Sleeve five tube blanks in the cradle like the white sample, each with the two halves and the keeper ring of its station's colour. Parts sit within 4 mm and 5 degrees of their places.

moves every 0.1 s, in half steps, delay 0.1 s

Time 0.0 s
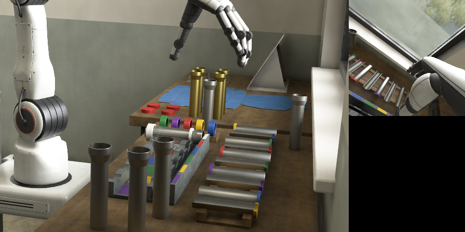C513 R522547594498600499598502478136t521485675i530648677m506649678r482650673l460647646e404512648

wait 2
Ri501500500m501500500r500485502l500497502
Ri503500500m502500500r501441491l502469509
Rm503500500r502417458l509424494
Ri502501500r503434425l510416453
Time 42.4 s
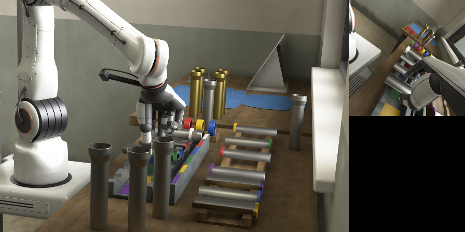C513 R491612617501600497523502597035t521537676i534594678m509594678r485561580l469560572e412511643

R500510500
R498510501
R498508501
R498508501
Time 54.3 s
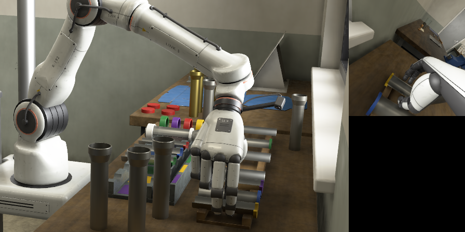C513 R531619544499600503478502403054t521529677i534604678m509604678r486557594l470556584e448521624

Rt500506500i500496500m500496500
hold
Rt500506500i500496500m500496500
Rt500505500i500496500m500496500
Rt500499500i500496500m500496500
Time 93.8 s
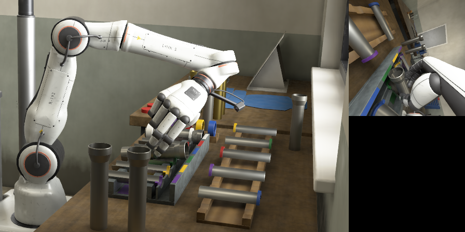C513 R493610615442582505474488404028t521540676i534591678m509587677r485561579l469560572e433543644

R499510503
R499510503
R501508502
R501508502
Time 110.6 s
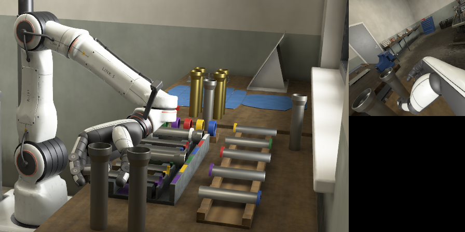C513 R464607536508549413400500490038t521525677i521608678m509562606r486557594l470556585e411541644

R497502479
R498502486
R499502489
R500500491
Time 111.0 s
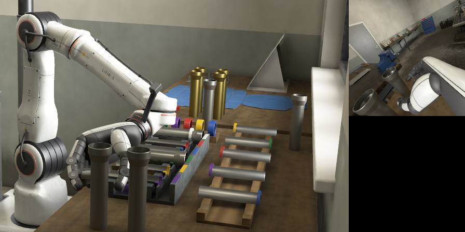C513 R464607532509549413400500490038t521525677i521608678m509562606r486557594l469556585e412541643

hold
hold
R498500501
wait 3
R500498500t500507500i500496501
R500496500
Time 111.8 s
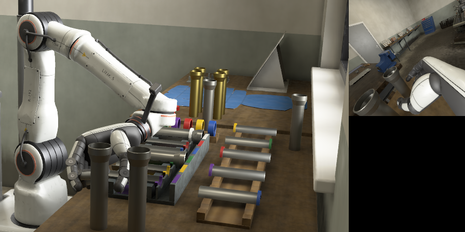C513 R464608531509549413400500490038t521525677i521608678m509562606r486557594l469556585e412541643

Rt500506500i500495500
Rt500505500i500492500
Rt500505500
Rt500505500i500493500
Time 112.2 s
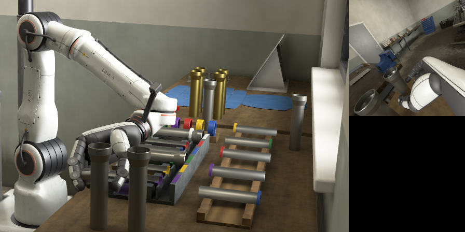C513 R464607531509549413400500490025t521534677i521600679m509562606r486557594l470556585e412541643

Rt500505500i500492500
Rt500505500i500492500
Rt500500499i500492499
Rt500505498i501494498l501500499
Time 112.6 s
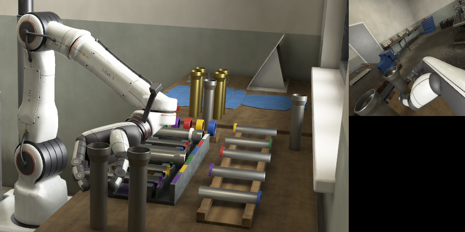C513 R464607531509549413400500490017t521538677i521592679m509562606r486557594l470556585e412541643

Rt501515496i502487496m500500496r500500497l501500497
Rt502524494i503481494m500499495r500500496l501500496
Rt502525494i503478493m500500495r500500496l501500496
Rm500500495r500500496l501501496
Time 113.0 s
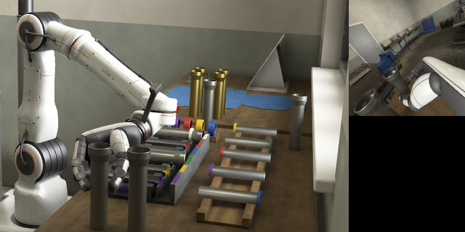C513 R464607531509549413400500490015t521539676i522590678m509561602r486557591l470556581e412541643

Rm500500495r500500496l501501496
Rm500500496r500501496l500501497
Rm500500496r500501496l500501497
Rm500500496r500501496l500501497
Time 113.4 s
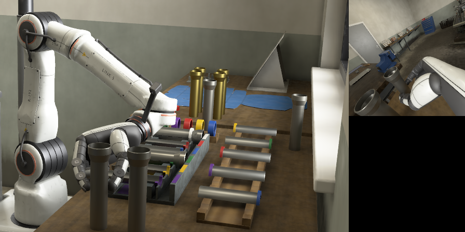C513 R464607531509549413400500490015t521540677i521590678m510562596r486558585l470557577e412541643

R500498500m500500496r500501496l500501497
R498488501m500501496l500501497
R499476503r499502498
R501464502m499502498r499502498l500501499
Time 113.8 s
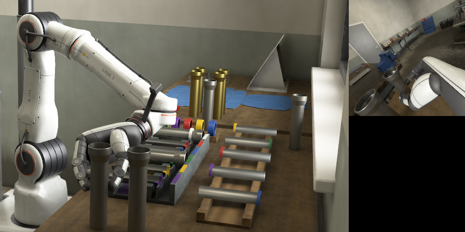C513 R464606531508549413400500490015t521540677i521590678m510563590r486559581l469559573e411541643

R503452503
R505440511503498501500
R507432521507494501500
R512442530514488502500
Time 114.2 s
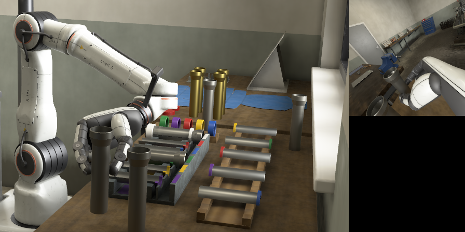C513 R465595533509551414401499489016t520540677i521590678m509564589r486560580l469559572e407541646

R515456537521482503500
R518472538524480504500
R517482536524480504500
R519488535525480506500
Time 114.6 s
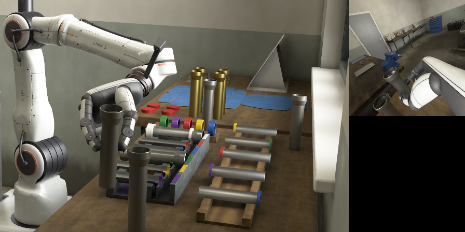C513 R469587542518565426403500476016t520540677i521590678m509564589r486560580l469559572e399542650

R519488535526480508500
R518490538524480509500t504523494r500501499
R518492538524480509500
R519492535524480509500
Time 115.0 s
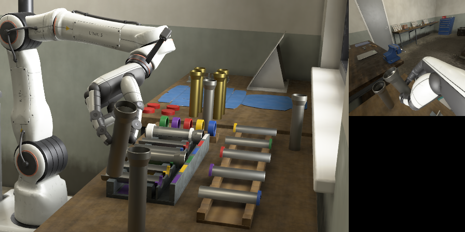C513 R473586551523579443408499461016t521540677i521590678m509564589r486561580l469559572e397543650

R517490532522480510500
R514492531521478512500
R512494532521478512500
R512496532521478512500
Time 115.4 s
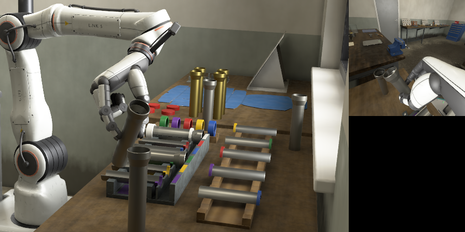C513 R477585559524589461415499447016t522540677i521590678m509564589r486561579l469559572e397543650

R511498533519478513500
R511498533517478514500
R512500532518478516500
R514500531518480516500
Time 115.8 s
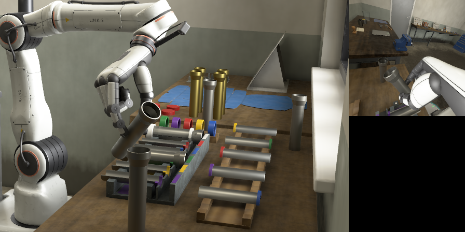C513 R479585568518596478425499434016t522540677i521590678m509564589r486561579l469559572e398542649

R513498529516480517500
R514498531515478517500
R513502534515478517500
R513502534515478517500
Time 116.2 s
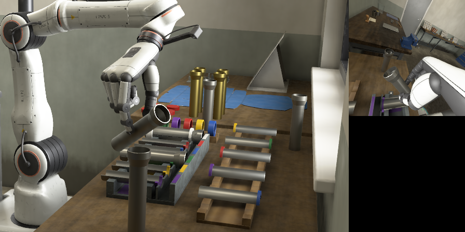C513 R482586575507599492437499422016t522540677i521590678m509564589r486561579l469559572e401542647

R512502532514478520500
R512504532514478520500
R514504535514476520500
R514502535511478519500
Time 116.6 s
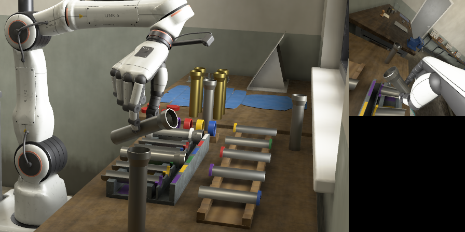C513 R484587583492600503452498413016t522540677i521590678m509564589r486561579l469559572e405541645

R514502535509478520500
R512504532509480520500
R510504531509480520500
R508504527506484517500
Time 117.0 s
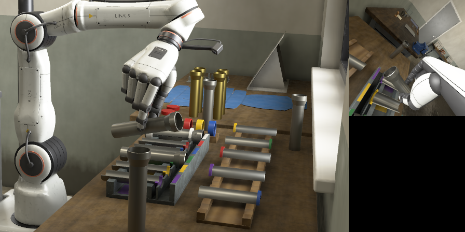C513 R486588591475597507467498406016t523540677i521590678m509564589r486561579l469559572e409541643

R508504523504486514500
R507502515504490509500
R503498512503494505500t501523493
hold
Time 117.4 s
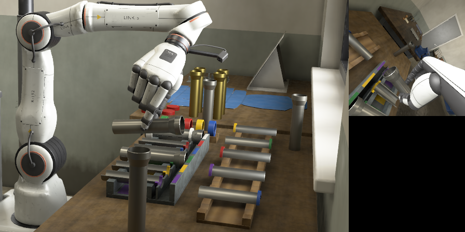C513 R487588595465594507476498403016t523540677i521590678m509564589r486561579l469559572e412541643

hold
R500498500502500499500
R500498500
hold
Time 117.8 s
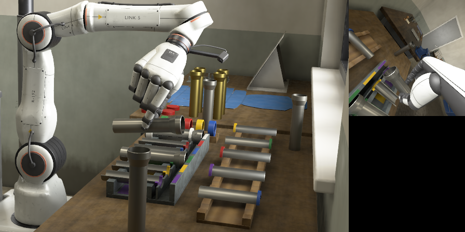C513 R487588596465593507477498403016t523540677i521590678m509564589r486561579l469559572e412541643

R499504498501500502500
R499512498
R499520498502498504500
R499526498502498504500
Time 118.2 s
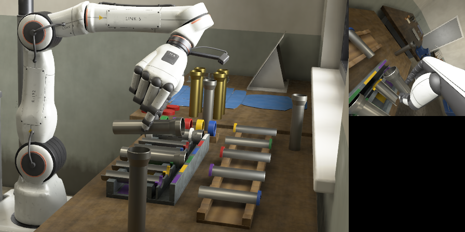C513 R487590596464593507477499403016t523540677i521590678m509564589r486561579l469559572e413541643

R500536500503500505500t500523493
R502540499501500506500
R500542500501498506500
R500540500503498505500
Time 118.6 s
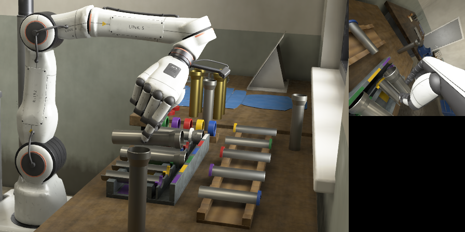C513 R487599596459591508478499402016t522540677i521590678m509564589r486561579l469559572e415541642

R500536500503498505500
R502528499502498504500
R502522499501500502500
R501514497501500502500
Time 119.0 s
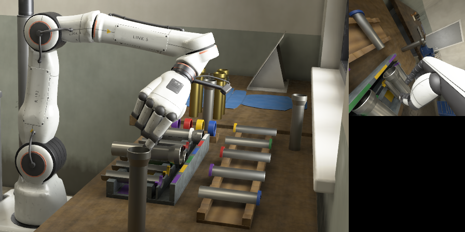C513 R487607596455589509479500402016t522540677i521590678m509564589r486561579l469559572e417541642

R499506498
hold
hold
hold
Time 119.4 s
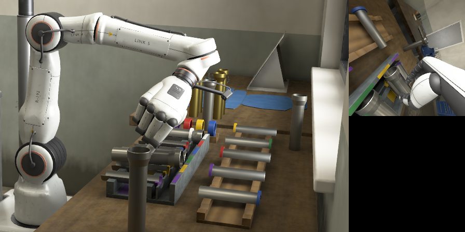C513 R488608596455589509480500402016t522540677i521590678m509564589r486561579l469559572e418541642

R500498500
R499500498
R499502498499502503500
R499504498500502504500
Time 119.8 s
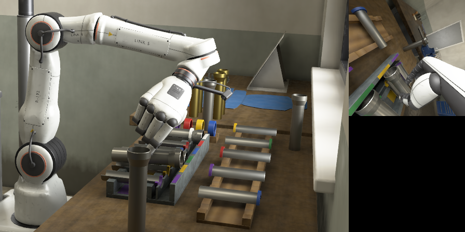C513 R487609595454588509479499402016t522540677i521590678m509564589r486561579l469559572e418541642

R500506500501502506500
R499506498501504506500
R499508498
R499508498501502502500
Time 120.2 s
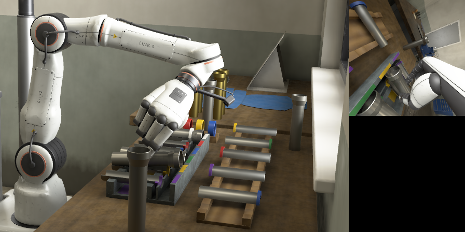C513 R487610595451587511477499403016t522540677i521590678m509564589r486561579l469559572e421541641

R499508498501500502500
R500498500500500500500
R498496501500500500500
hold
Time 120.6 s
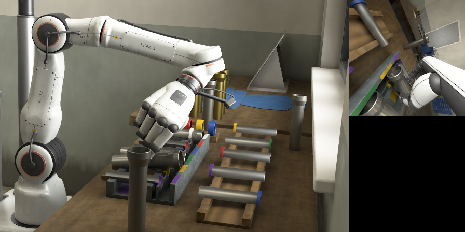C513 R487611595451586511477499403016t521540676i521590678m509564589r486561579l469559572e422541641

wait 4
R499498498
hold
R497496499
R496496500
R496498500502500504500
R496502500501500506500
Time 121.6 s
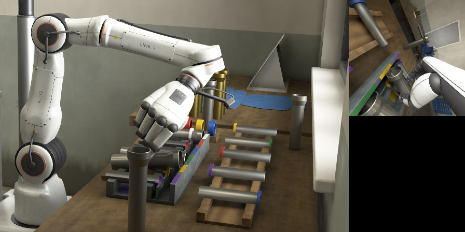C513 R487611595451586511477499403016t521540676i521590678m509564589r486561579l469559572e422541641

R500504500502500508500
R503506501503500512500
R504506498503500512500
R504506498503500512500
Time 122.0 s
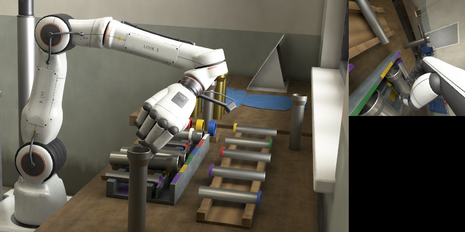C513 R487612595444582512477499403016t521540676i521590678m509564589r486561579l469559572e426542640

R504504498503498512500
R504504500502500510500
R503504501503500505500
R502502499502500504500
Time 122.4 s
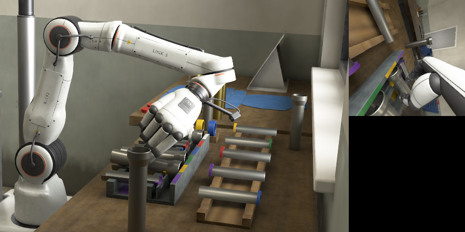C513 R488613595438577514477499403016t521540676i521590678m509564589r486561579l469559572e431543640

R502500499
R504500498
hold
R498498501
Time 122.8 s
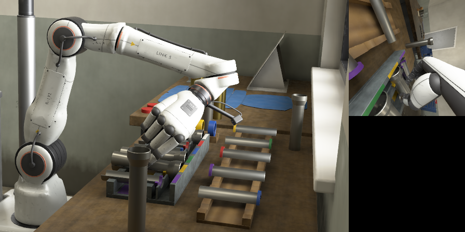C513 R488613595437576514477499403016t521540676i521590678m509564589r486561579l469559572e433543639

hold
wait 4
R499498498t502517496i503483495
Rt500506499i501494499
Rt500499500i500501500
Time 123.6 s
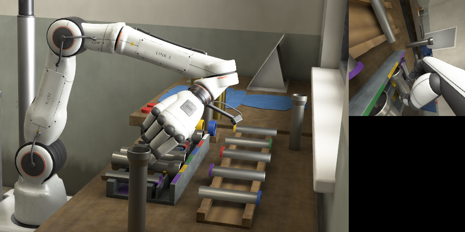C513 R488614595437577514477499403016t521540677i522590678m509564589r486561579l469559572e432543639

Rt500499500
Rt500498500i500502500
Rt500498500i500502500
Rt500495500i500506500m500499502r500499502l500499502
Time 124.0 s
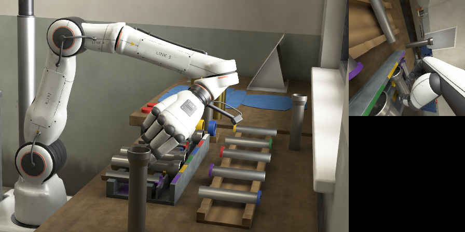C513 R488613595437577514477499403020t521538677i522593678m509564589r486561579l469559572e432543639

Rt500494500i499508500m500501505
Rt500496500m500500507r500497508l501497507
Rm500496508r500498506l501498504
Rm500498509l501498507
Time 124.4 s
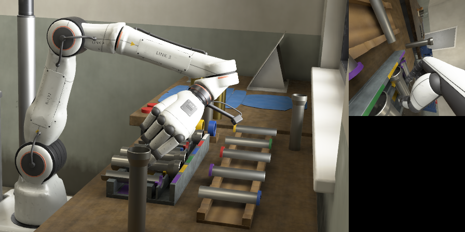C513 R488613595437577514477499403028t521532677i521601679m509562597r486558587l469556578e432543639

Rm500500507r500500503l501499506
Rm500502505
Rm500500503r500500503
Rr500500503l500500501
